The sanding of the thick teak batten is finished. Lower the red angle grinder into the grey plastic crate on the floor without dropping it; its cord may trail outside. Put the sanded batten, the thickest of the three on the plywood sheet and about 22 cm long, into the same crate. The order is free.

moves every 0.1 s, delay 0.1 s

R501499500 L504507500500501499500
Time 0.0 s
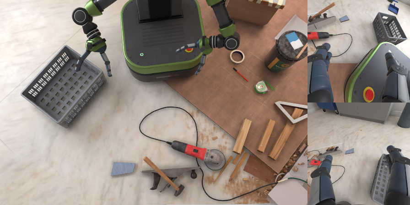C574 R430779374485550415402500518126t500425646i512574647m488574647e504720463 L541812401433559456434478571126t500575646i512426647m488426647e565731465

R503507496501501499500 L511512489498502494500
R499507495503503499500 L514510489496502494500
R489511493506507496500 L517506490493503493500
R479516488511511492500t500501500i500499500m500499500 L522503485488505490500t500499500i500501500m500501500
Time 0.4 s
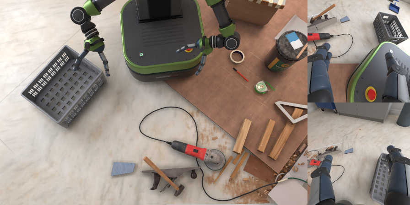C574 R428781373482553417402501522126t500425646i512574647m488574647e502721463 L544813397436561454434486573126t500575646i512426647m488426647e565731465

R474520478515514488500t500509500i500491500m500491500 L527502480483507486500t500491500i500509500m500509500
R474520467519515485500t500512500i500488500m500488500 L531500477480509484500t500488500i500512500m500512500
R483517455519514484500t500511500i500489500m500489500 L534499474478510483500t500489500i500511500m500511500
R496511446518513483500t500511499i500490499m500490499 L535499473478511482500t500489500i500511500m500511500
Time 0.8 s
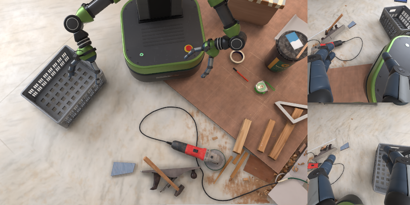C574 R418788363480572434409511539108t500436646i512562647m488562647e488726462 L554810389441559445441515579108t500564646i512438647m488438647e565731463

R511504442515511483500t500511500i500489500m500489500 L534500473478512481500t500489500i500511500m500511500
R523497441512509484500t500511500i500489500m500489500 L534499473479513481500t500489500i500511500m500511500
R533493444510507485500t500504500i500497500m500497500 L533499474480514481500t500490500i500511500m500511500
R539491448508506486500t500512500i500491500m500491500 L533498474481515481500t500489500i500511500m500511500
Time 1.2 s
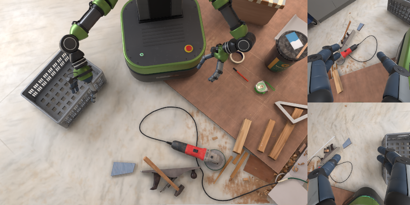C574 R421788345488584447417521552086t500448646i512551647m488551647e475730457 L565808381445556438458546578086t500552646i512449647m488449647e567731461

R544489453506505487500t500502500i500498500m500498500 L533499473482515481500t500498500i500502500m500502500
R547487457505504488500t500511500i500491500m500491500 L532499474482516481500t500489499i500508500m500508500
R550486461504503488500t500497500i500501500m500501500 L532500474484517481500t500500499i500500499m500500499
R552485464504502488500 L531502475485518481500t500490499i500508499m500508499
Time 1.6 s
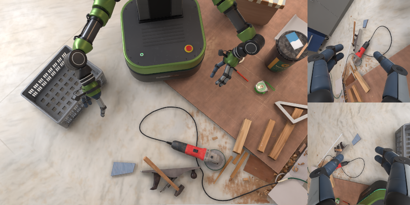C574 R439781326500588453426531559072t500456646i512545647m488545647e465732446 L578805370445553435491573568066t500542645i512458647m488458647e571732455

R554484468504502488500 L530503475486518481500t500501500i500501500m500501500
R555483471504502489500 L529504476487518481500
R556483474504501489500 L529503477488519481500t500503500
R558482477503501489500 L528503477490519481500t500501500
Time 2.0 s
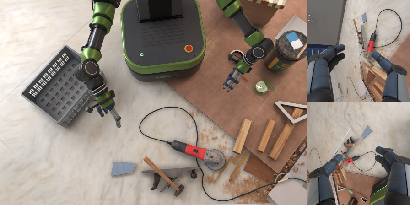C574 R455775316510589456432539562080t500451646i512548647m488548647e463732439 L587803362444554438520582553065t500542645i512460647m488460647e575732451

R559481480503500488500 L528504477491520480500
R559480484503500488500 L528505477491520480500
R559480486503499489500 L528505478492520480500
R560480489503499489500 L527505478493520480500
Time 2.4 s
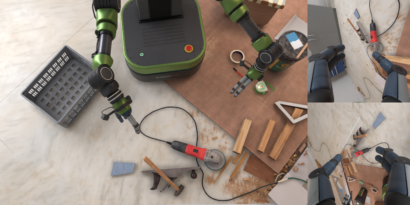C574 R476767309524588458438547563080t500451646i512548647m488548647e463731431 L598800353444560443553579531065t500542645i512459647m488459647e580731444

R560479491504499489500 L526505478494520479500
R560479494504499489500 L526505478495520479500
R560478497504498489500 L526506479496520479500
R560478499504498489500 L526506478497520479500
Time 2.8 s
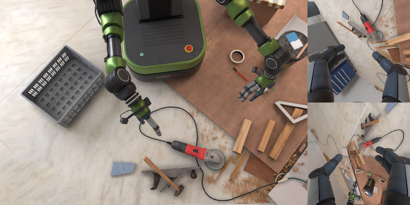C574 R498759305536585461444553564080t500451646i512548647m488548647e466730425 L609798344449570450578562507065t500542645i512459647m488459647e584730438

R560477501504498489500 L525506478498520478500
R559477503504498489500 L525506478498520478500
R558477506504498490500 L525506478499519477500
R557477508504497490500 L525506478500519477500
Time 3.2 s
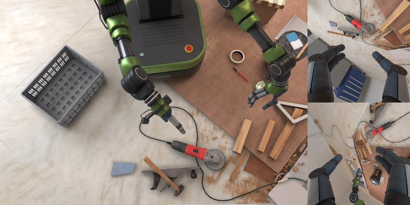C574 R523748306551579467452559565080t500451646i512548647m488548647e471729419 L621795334462582458593533481065t500542645i512459647m488459647e589728430

R553479509504497491500 L523507480501518478500
R547481509504497492500 L521508482501516480500
R537486507503498494500 L516510487502513484500
R526491505502499496500 L511511491502509489500
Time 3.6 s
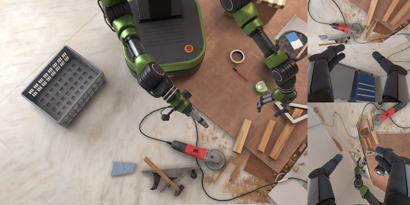C574 R539740310560574471456561565080t500451646i512548647m488548647e475728416 L629793327477589462593509464065t500542645i512459647m488459647e590727426

R515496502502500498500 L505512496502506495500
L501513499
R502502499501500500500
R501503499
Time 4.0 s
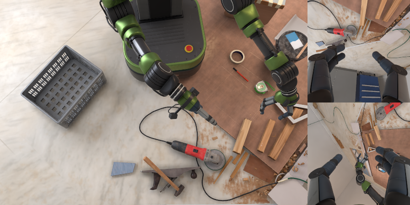C574 R544737311563573473457562566080t500451646i512548647m488548647e477727415 L631793325482591463591501458065t500542645i512459647m488459647e591726424

hold
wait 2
L499512501
R502504499 L500511500
hold
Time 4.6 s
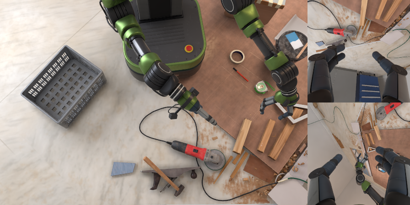C574 R544737311563572473457562565080t500451646i512548647m488548647e477727415 L631793325482591463591501459065t500542645i512459647m488459647e591726424

hold
R501503499
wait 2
R501504499
R501506499e485507504 L499516501502501501500e481511512
R501510499e485511504 L499520501e481515512
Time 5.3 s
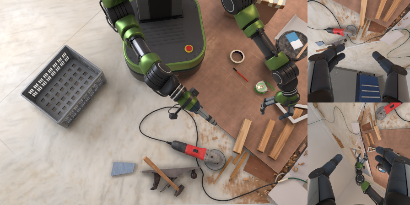C574 R544738311563572473457562565080t500451646i512548647m488548647e477727415 L632792325482591463591501459065t500542645i512459647m488459647e591726424

R501514499e485515504 L498525501e481519512
R501518499e485519504 L498528501e481523512
R501523499e485523504 L498532501e481527512
R501527499e485527505 L499536501e482530512
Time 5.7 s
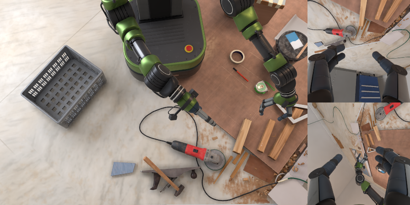C574 R544743311563572473457562565080t500451646i512548647m488548647e476731415 L632797325483591462591500459065t500542645i512459647m488459647e591729424

R501530499e485528505 L499539501e482531511
R501532499e485528505 L499540500e482531511
R501531499e485528505 L499539500e482531511
R501530499e486528505 L499537500e482532511
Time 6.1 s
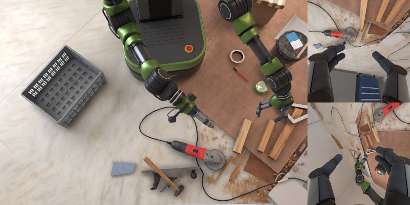C574 R544754311563572473457562565080t500451646i512548647m488548647e476742415 L632808324483591463591500459065t500542645i512459647m488459647e591740424

R501528499e486528504 L499536500501501501500e482532512
R501527500e486528504 L499535500e482532512
R501527500e487528504 L499534500e482532512
R501527500e487528504 L499534500e483532511
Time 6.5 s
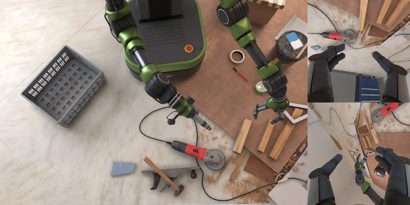C574 R544762311563572473457562565080t500451646i512548647m488548647e476749415 L632816324483591462591500459065t500542645i512459647m488459647e591747424

R501526499e487528504 L499533500e483532511
R501527499e487528504 L499533499e483531511
R501526499e488528504 L499532499e484531511
R501528500e488528504 L500532499501502500500e484531511
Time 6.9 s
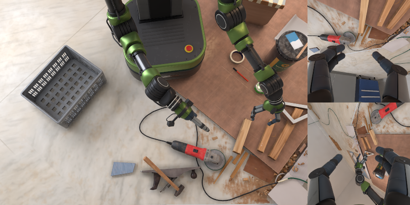C574 R544773311563572473457562565080t500451646i512548647m488548647e476761415 L632826325483591462591501459065t500542645i512459647m488459647e591759424

R501527500e488528504 L500530499e484531512
R501528500e488528504 L500530498500501500500e484531511
R501526499e488527504 L500530498e485531511
R501526499e488527504 L501529498e485530511
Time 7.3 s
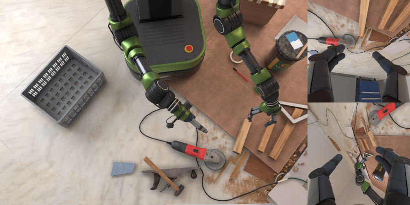C574 R544781311563573473457562566080t500451646i512548647m488548647e476767416 L632834325483591462591500459065t500542645i512459647m488459647e590766425

R501525500e489527504 L501528498e486530510
R501527500e489527504 L500529497e486530510
R501526500e489527504 L500529497e486530510
R501527499e489527504 L500529497e486530510
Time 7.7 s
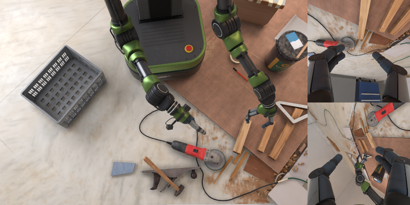C574 R544791311563573473457562566080t500451646i512548647m488548647e475779416 L632845325483591462591500459065t500542645i512459647m488459647e590777425

R501526499e489527503 L501528498e487530510
R501527500e489527504 L501528498e487530510
R501526500e489527504 L501529498e487530509
R500526500e489527504 L500529497e487530509
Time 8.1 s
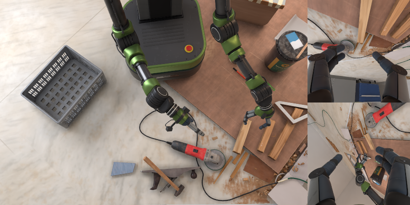C574 R545799311563573473457562566080t500451646i512548647m488548647e475785416 L632852325483591462591500459065t500542645i512459647m488459647e590784425

R500526499e490527503 L500529497e487530509
R501527500e490527503 L500529497e488530509
R501527500e490527504 L501529498e488530509
R501526500e490527504 L501528498e488530509
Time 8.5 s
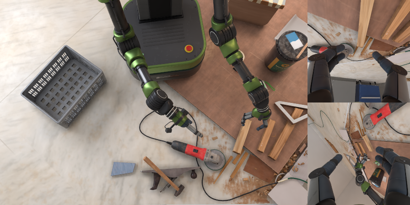C574 R545808311563573473457562566080t500451646i512548647m488548647e475795416 L632861325483591462591500459065t500542645i512459647m488459647e589793425

R500526500e490527503 L501528498e488530509
R501526500e491527503 L500529497e488530509
R501527500e491527503 L500529497e489530509
R501525500e491527503 L500527497e489530509
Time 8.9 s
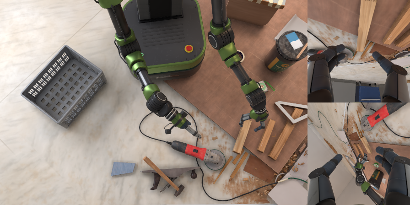C574 R545818311563573473457562566080t500451646i512548647m488548647e475806416 L632872325483591462591500459065t500542645i512459647m488459647e589805425

R501521500e491527502 L500524498e489530510
R501517500e492523502 L500520498e489527510
R501513500e492517502 L500515498e489520509
R500509500e492510503 L501510497e490512508
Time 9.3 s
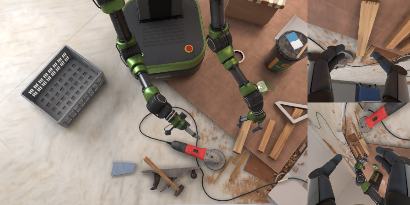C574 R545824311563573473457562566080t500451646i512548647m488548647e475813416 L632878325483591462591500459065t500542645i512459647m488459647e589812426

hold
hold
R501502500
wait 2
L501509498
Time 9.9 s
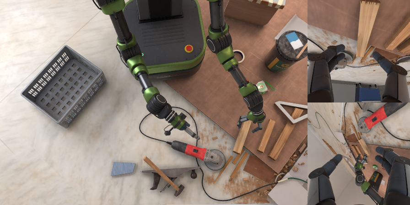C574 R544825311563573473457562566080t500451646i512548647m488548647e475815415 L632879325483591462591500459065t500542645i512459647m488459647e589814426

L503516498
L506528498
L506543500501502501500
L504557505503502502500
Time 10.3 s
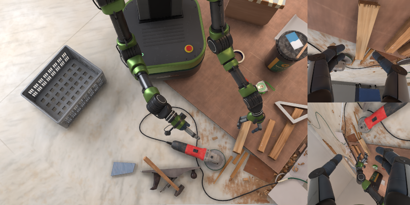C574 R544825311563573473457562566080t500451646i512548647m488548647e475815415 L633884325483591462591500459065t500542645i512459647m488459647e590813424

L500564510504501503500
L495565515506501504500
L490563520507501504500
L487557523508501505500
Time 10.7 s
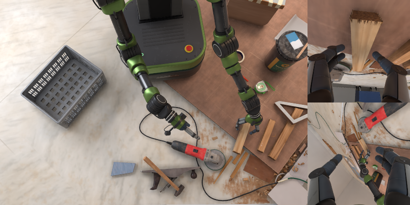C574 R544825311563573473457562566080t500451646i512548647m488548647e475815415 L636898325482591463591501458065t500542645i512459647m488459647e595809416

L485553526
L485547526
hold
hold
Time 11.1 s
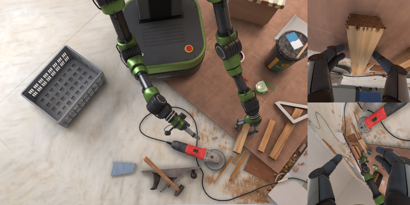C574 R544825311563573473457562566080t500451646i512548647m488548647e475815415 L636902325482591462591500458065t500542645i512459646m488459647e598806412

L485543526509500505500t500496500i500504500m500504500
Lt500495500i500505500m500505500
Lt500495500m500505500
Lt500495500i500505501m500505500
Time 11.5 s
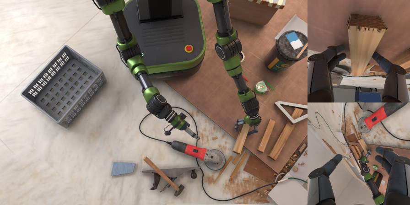C574 R544825311563573473457562566080t500451646i512548647m488548647e475815415 L635902325482591463591501458060t500538645i512460646m488463647e598806412

Lt500495500m500505500
Lt500495500m500505500
Lt500495500i500505500m500505500
Lt500495500m500505500
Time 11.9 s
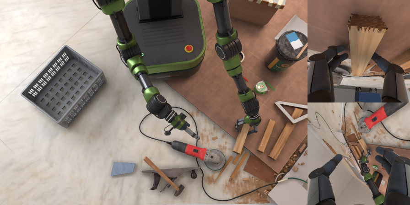C574 R544825311563573473457562566080t500451646i512548647m488548647e475815415 L635902325482591463591501458051t500533645i512461646m488468647e598806411

Lt500498500i500501500m500505500
Lt500501500i500500501m500506500
Lm500506500
Lm500505500
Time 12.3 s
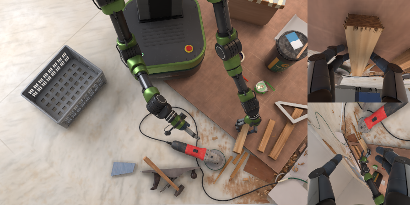C574 R544825311563573473457562566080t500451646i512548647m488548647e475815415 L635902325482591463591501458047t500531645i512460646m488474647e598806411

Lt500497499i500502500m500502499
Lt500489498i500508500m500507498
Lt500480494i500516498m500513495
Lt500476491i500521496m500519493
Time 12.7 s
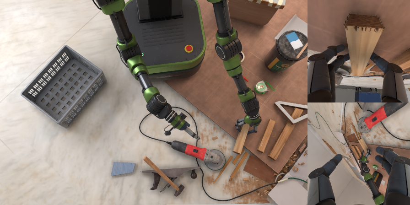C574 R544825311563573473457562566080t500451646i512548647m488548647e475815415 L635902325482591463591501458043t500528645i512460646m488476647e598806411

Lt500480493m500521493
Lt500480494i500513498m500528491
L486542526
Lt500482495i500509499m500526492
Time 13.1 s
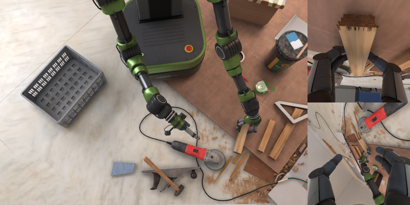C574 R544825311563573473457562566080t500451646i512548647m488548647e475815415 L635902325483591463591500458034t500525644i512472645m488474647e598806412

Lt500485495i500505499m500522493
Lt500482494i500507498m500523492
L486541525t500478492i500510498m500526491
L488536523507501505500
L489527519
L493510512505501503500t500481494i500508499m500524492
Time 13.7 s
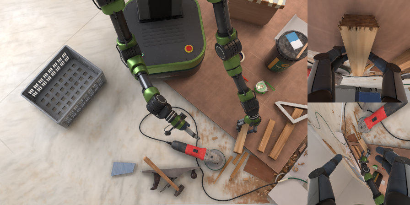C574 R544825311563573473457562566080t500451646i512548647m488548647e475815415 L635902325483591463591500458034t500525644i512473645m488475647e598807412

L494492506504501502500t500486496i500504499m500521493
L492473502502503499500
L488456498501505495500t500483495i500507499m500523493
L479450497501508490500t500481493i500509498m500525491
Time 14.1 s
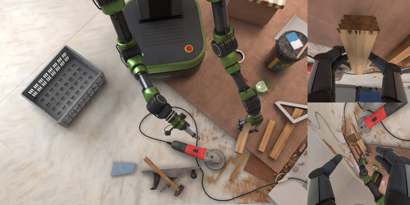C574 R545825311563573473457562566080t500451646i512548647m488548647e475815415 L635893325483592463590500457034t500525645i512472645m488475647e593811419

L473447494501511486500t500478492i500510497m500526490
L467449493501512483500
L463453493501513482500
L459455493499513481500i500510498
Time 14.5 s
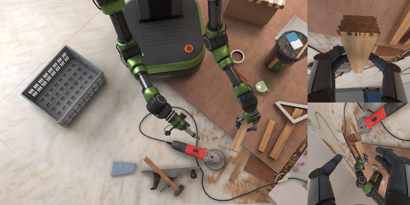C574 R544825311563573473457562566080t500451646i512548647m488548647e475815415 L626875325494594467584487447034t500525644i512473645m488475647e584816430

L457456493498513481500
L456458494496512480500
L455460494494511480500
L452463495492511480500
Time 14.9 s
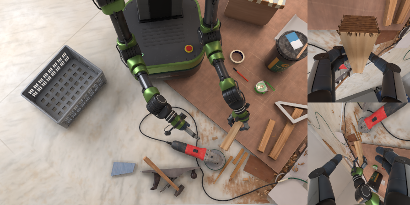C574 R544825311563573473457562566080t500451646i512548647m488548647e475815415 L611858323513593465569467436034t500525644i512473645m488475647e577818439

L450465494491511481500
L449467495489510481500
L450470495487510482500
L453474496487509484500
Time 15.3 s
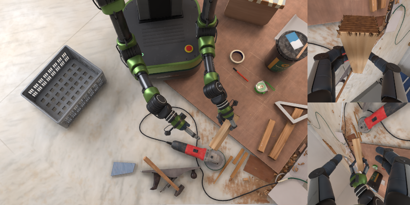C574 R544825311563573473457562566080t500451646i512548647m488548647e475815415 L593845322530583453549444433034t500525644i512473645m488475647e573819447

L459478496488508487500
L469485497490506490500
L479490497493504493500
L489496498
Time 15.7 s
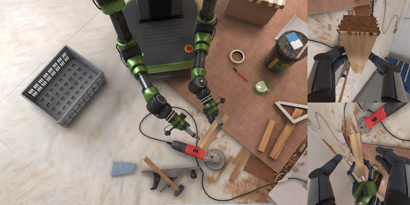C574 R544825311563573473457562566080t500451646i512548647m488548647e475815415 L578835321538569438532427439034t500525644i512473645m488475647e573819451

L496500498498501499500
hold
L501502499
hold
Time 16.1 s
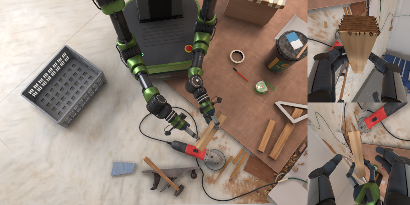C574 R544825311563573473457562566080t500451646i512548647m488548647e475815415 L575834320539565435529424441034t500525644i512473645m488475647e573819452

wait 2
L501503499
L501504499
L500504499
L500503499t500479493m500527490
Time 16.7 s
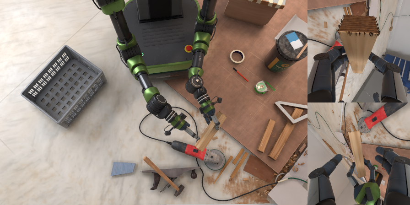C574 R544825311563573473457562566080t500451646i512548647m488548647e475815415 L575834320539565435529424441034t500525644i512473645m488475647e573819452

hold
hold
R505504499500500500500
R510507498499499500500
R519513496499497499500
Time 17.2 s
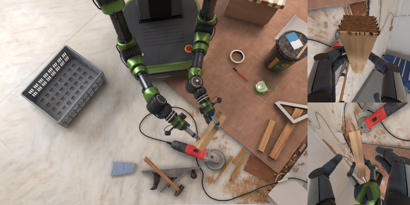C574 R545826311563573473457562566080t500451646i512548647m488548647e475815415 L575835320539565435528424441034t500525644i512473645m488475647e573819452

R526519494499495499500
R532524492499495499500
R534526492499496499500
R530526492500497499500
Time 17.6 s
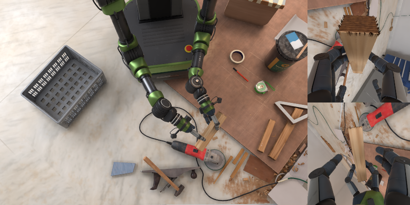C574 R553831309565571475454564562080t500451646i512548647m488548647e478813411 L575835320539565435529424441034t500525644i512473645m488475647e573819452

R524522493
R516516495
R509511497
hold
